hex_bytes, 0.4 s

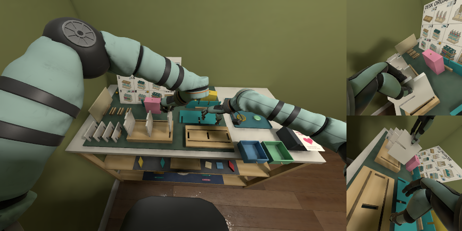R 185 465 367, 0 100 0, -85 -1 53, 54, tips 12 6 104, 17 73 105, 3 73 105. L -22 387 372, 2 96 26, 100 0 -4, 3, tips 12 -31 104, 17 -46 106, 3 -47 105. Base. Camera 1377, 0 76 65, 100 1 0

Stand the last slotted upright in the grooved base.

7F980280480080080053480080080080080080080080080070C817917800800800FFF8008008008008008008078107F5800800800
